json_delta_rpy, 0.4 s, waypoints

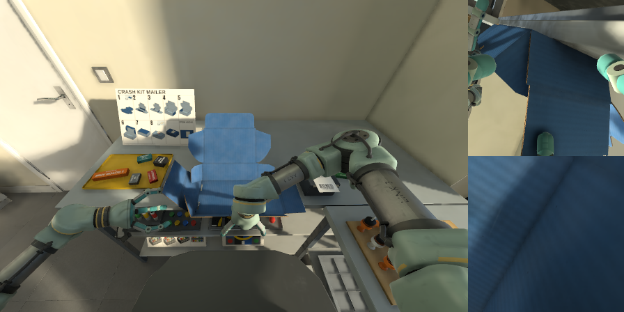R 375 -32 845, 22 2 -98, -98 -1 -22, 142, tips 0 -82 147, 71 41 147, -72 41 147. L 390 244 908, 35 -89 -30, 48 44 -76, 100, tips 0 57 147, 49 -28 147, -53 -31 146. Base. Head 0 42. Camera 105 2 1410, 74 0 -67, 0 -100 0

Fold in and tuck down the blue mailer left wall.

{"right": {"position": {"x": -4.0, "y": 5.1, "z": -8.8}, "rotation": {"roll": -0.1, "pitch": 5.9, "yaw": -4.4}, "grip": 0.94, "thumb": {"thumb_x": 0.0, "thumb_y": 22.3, "thumb_z": 5.6}, "index": {"index_x": -0.9, "index_y": -0.9, "index_z": 0.1}, "middle": {"middle_x": 0.0, "middle_y": -0.1, "middle_z": 0.1}}, "left": {"position": {"x": 53.7, "y": -1.4, "z": 12.1}, "rotation": {"roll": 12.3, "pitch": -6.7, "yaw": -19.5}, "grip": 0.80, "thumb": {"thumb_x": 0.0, "thumb_y": 5.6, "thumb_z": 0.0}, "index": {"index_x": 5.9, "index_y": -3.0, "index_z": 0.0}, "middle": {"middle_x": -7.2, "middle_y": -4.1, "middle_z": -0.4}}, "base": {"forward": -0.1, "left": 0.0, "turn_left": 0.0}, "head": {"pan": 0.2, "tilt": -0.6}}
